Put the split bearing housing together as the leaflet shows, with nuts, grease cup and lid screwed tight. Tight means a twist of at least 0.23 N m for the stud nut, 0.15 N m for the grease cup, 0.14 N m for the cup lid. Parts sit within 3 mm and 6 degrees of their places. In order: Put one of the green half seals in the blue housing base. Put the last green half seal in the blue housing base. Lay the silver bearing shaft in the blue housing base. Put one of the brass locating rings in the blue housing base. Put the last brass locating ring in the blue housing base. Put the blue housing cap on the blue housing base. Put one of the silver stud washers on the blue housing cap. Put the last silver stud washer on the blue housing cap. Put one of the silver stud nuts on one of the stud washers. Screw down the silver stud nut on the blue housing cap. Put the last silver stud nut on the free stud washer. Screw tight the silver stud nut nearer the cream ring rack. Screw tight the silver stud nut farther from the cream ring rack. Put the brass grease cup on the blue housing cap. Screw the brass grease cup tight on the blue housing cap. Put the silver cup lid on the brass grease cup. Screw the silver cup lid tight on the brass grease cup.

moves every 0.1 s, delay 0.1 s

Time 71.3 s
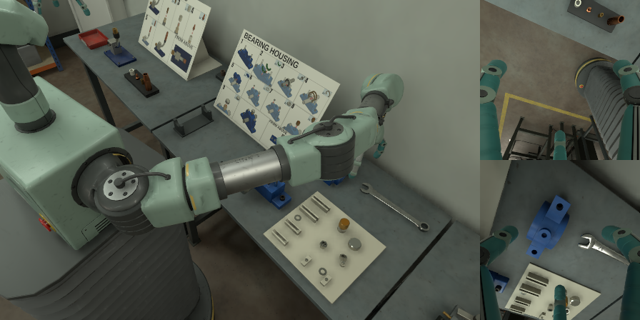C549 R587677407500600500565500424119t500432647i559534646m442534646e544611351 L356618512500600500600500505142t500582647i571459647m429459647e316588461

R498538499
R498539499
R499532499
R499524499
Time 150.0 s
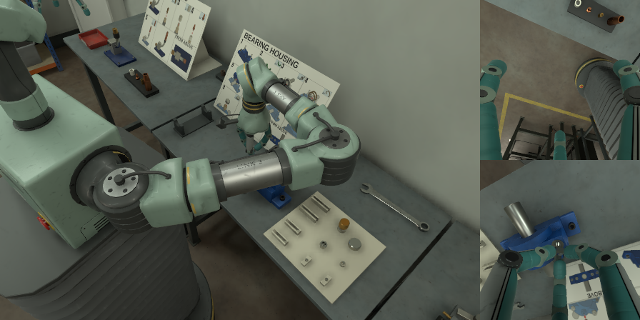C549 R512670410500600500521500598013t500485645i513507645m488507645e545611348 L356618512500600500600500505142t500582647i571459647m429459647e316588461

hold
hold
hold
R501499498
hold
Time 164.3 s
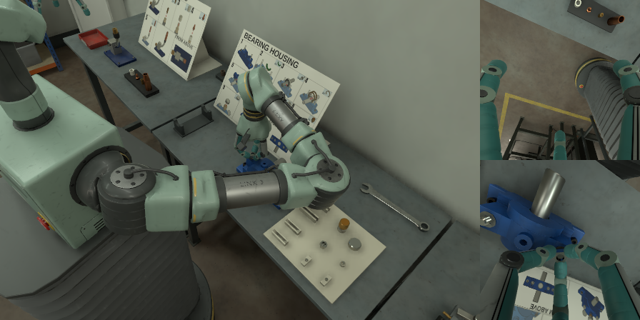C549 R513675409500600500454500589013t500486646i513507646m488508646e544633348 L355619512500600500600500505142t500582647i571459647m429459647e316588461

R500499498500529500500i494498497m504495497
R500499498500512500500
hold
hold
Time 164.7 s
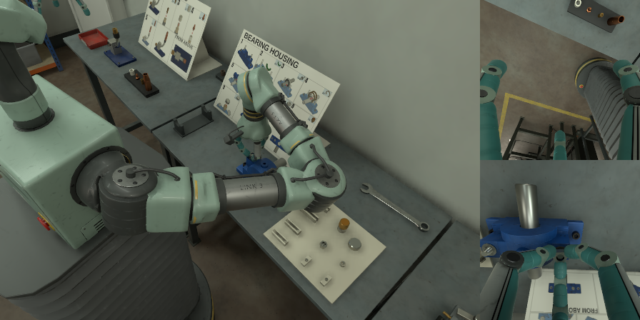C549 R513675409500600500479500598013t500486646i513507645m488508645e543635348 L356618512500600500600500505142t500582647i571459647m429459647e316588461

hold
Rt500502499i497499499m503498499
R500499498500499500500t500500501i500499500m501500500
Rt500498500i501501500m499501500
R500500498500497500500t500497500i502501500m497501500
R500500499500493500500t500496500i503502500m496501500
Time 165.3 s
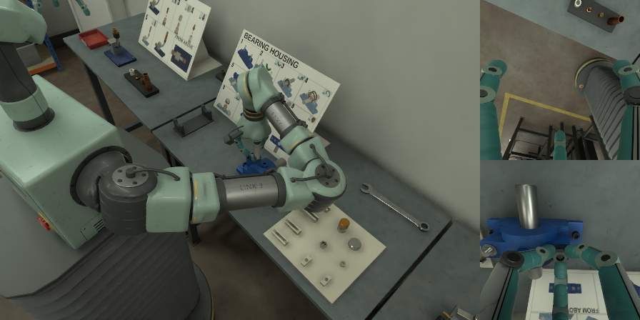C549 R513675409500600500478500598015t500485647i514508646m487509646e543635348 L356618512500600500600500505142t500582647i571459647m429459647e316588461

R500499499500485500500t500497500m497501500
R500498499500467500500t500497500i502501500m498501500
R500498499500449500500i502501500m498501500
R500498498500435500500t500498500
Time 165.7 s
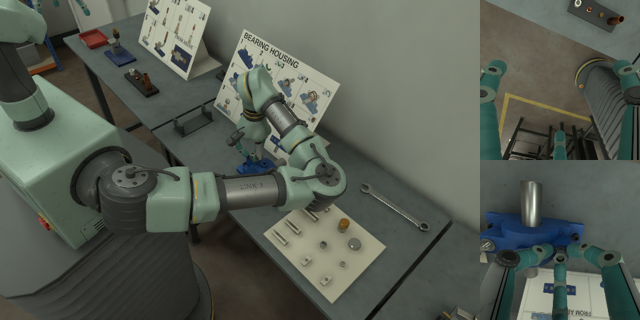C549 R513675409500600500458500591023t500480646i517510646m483510646e544632348 L356618512500600500600500505142t500582647i571459647m429459647e316588461

R501498498500429500500i502501501m498501501
R500498498500427500500
R500498499500427501500
R500499499500427501500
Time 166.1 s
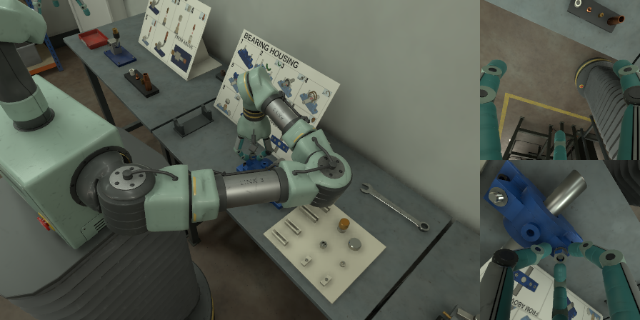C549 R513675409501600500407501536027t500479646i518511647m482511647e545626347 L356618512500600500600500505142t500582647i571459647m429459647e316588461

R500499499500427501500
R500499499501426500500
R500499499501426500500
R500499498501426500500
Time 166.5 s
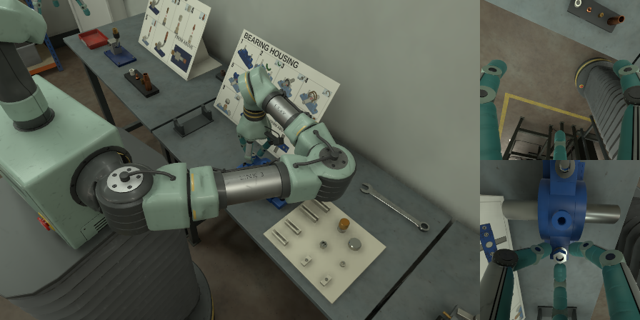C549 R513675409500600500409500458027t500479646i519511647m481511647e545620346 L356618512500600500600500505142t500582647i571459647m429459647e316588461

R500499498500427500500
R500499498500427500500
R500499499500426500500
R500499499500426500500
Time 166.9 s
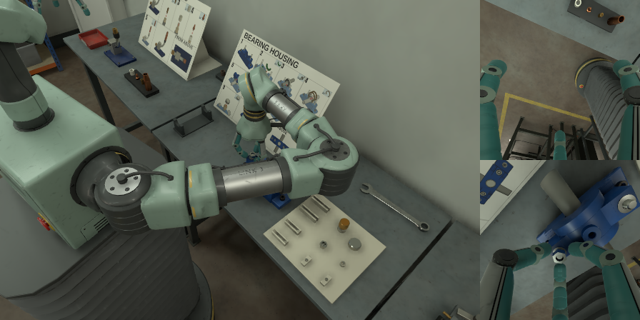C549 R513675409500600500468500405027t500479646i519511647m481511647e545615346 L356618512500600500600500505142t500582647i571459647m429459647e316588461

R500499498500426500500
R501499498500426500500
R500499498500426500500
R500499499500426500500
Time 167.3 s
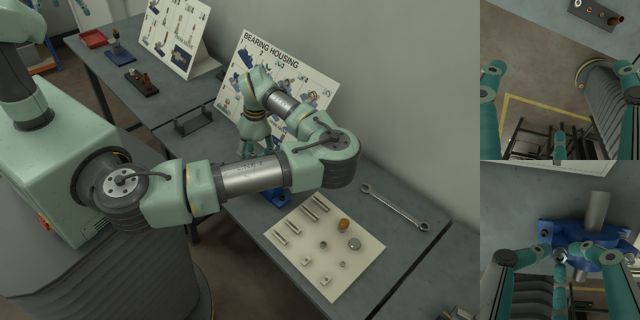C549 R513675409500600500547500412027t500479646i519511647m481511647e545610347 L356618512500600500600500505142t500582647i571459647m429459647e316588461

R500499499500427500500
R500498499500427501500
R500498499500427501500
R500498499500426500500
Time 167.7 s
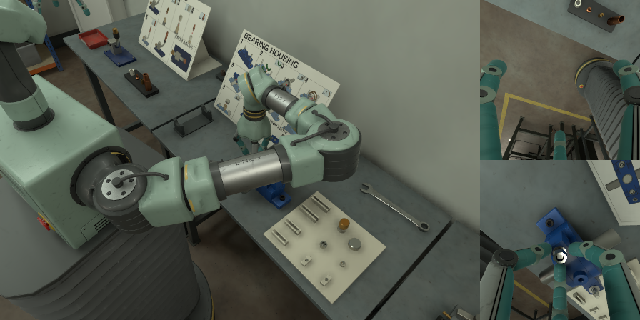C549 R513675409500600499596500473027t500479646i519511647m481511647e544605347 L356618512500600500600500505142t500582647i571459647m429459647e316588461

R500499499500426500500
R500499499500426500500
R501499499500430500500
R501499499500449500500
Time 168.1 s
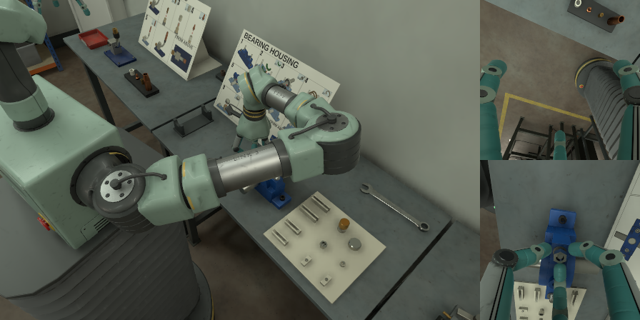C549 R513675409500600499586500551027t500479646i519511647m481511647e544601348 L356618512500600500600500505142t500582647i571459647m429459647e316588461

R501499499500470500500
hold
hold
hold
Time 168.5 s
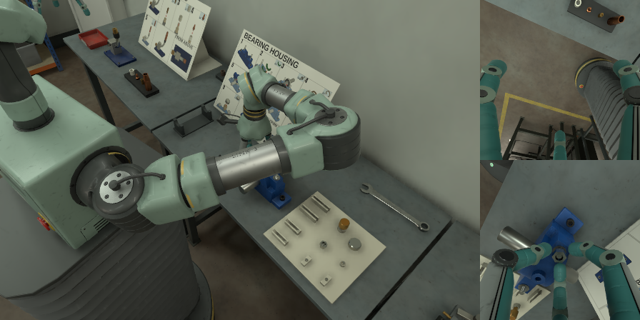C549 R513675409501600499563500577027t500479646i519511647m481511647e543600348 L356618512500600500600500505142t500582647i571459647m429459647e316588461

hold
Rt500504500i495497500m505497500
hold
Rt500504501
Rt500501500i497498499m503498499
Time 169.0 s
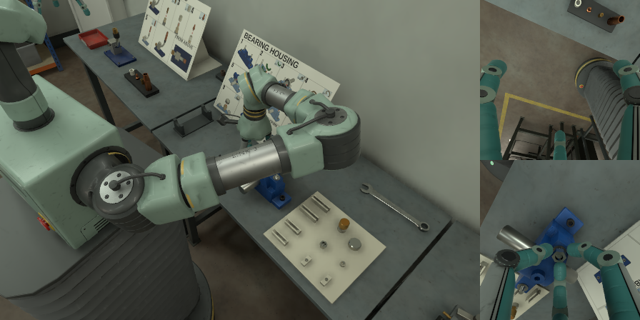C549 R513675409501600499563500578019t500482646i515509647m485509647e543600348 L356618512500600500600500505142t500582647i571459647m429459647e316588461

Rt500505498i493496497m507496497
Rt500505497i493496496m507496496
R500499498500513500500t500505498
R500498498500535500500
R500498498501556500500
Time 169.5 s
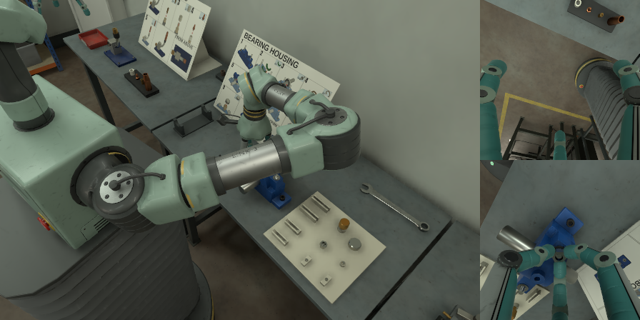C549 R513675409501600499567500574013t500484646i512507646m488507646e543601348 L356618512500600500600500505142t500582647i571459647m429459647e316588461

R500498498501568500500m505496498
R499498498501573500500
R499499498500575500500
R499499499500576500500
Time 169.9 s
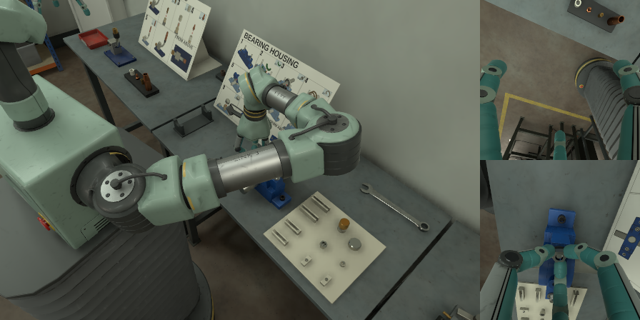C549 R513675409500600500599500511013t500484646i513507646m488508646e544604347 L356618512500600500600500505142t500582647i571459647m429459647e316588461

R499499499500576500500
R500498499500575500500
R500498498501575500500
R500498498501575500500
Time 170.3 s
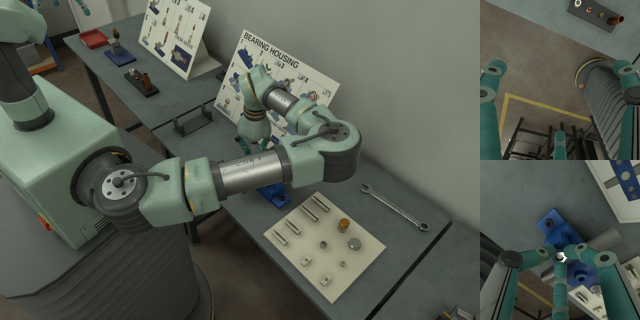C549 R513675409500600499575500434013t500485646i512507646m488508646e545609347 L356618512500600500600500505142t500582647i571459647m429459647e316588461

R500498499500576500500i494498497m505494496
R500499499500576500500
R500499499500576500500
R500499499500575500500
